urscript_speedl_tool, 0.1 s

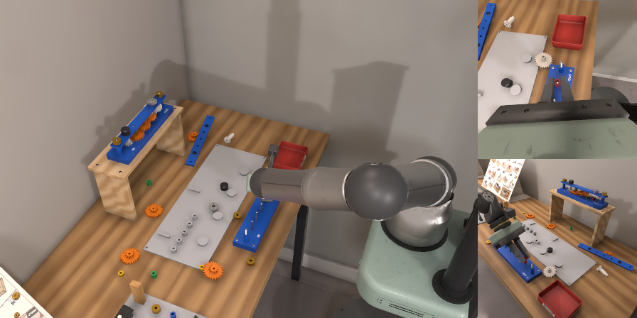R 73 969 951, 10 72 69, 99 0 -14, 13. Camera 1025, -1 67 74, 100 2 0

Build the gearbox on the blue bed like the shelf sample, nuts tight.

speedl(in_tool([-0.010, -0.004, 0.012, 0.00, 0.00, 0.00]), a=5)
rq_move(255)
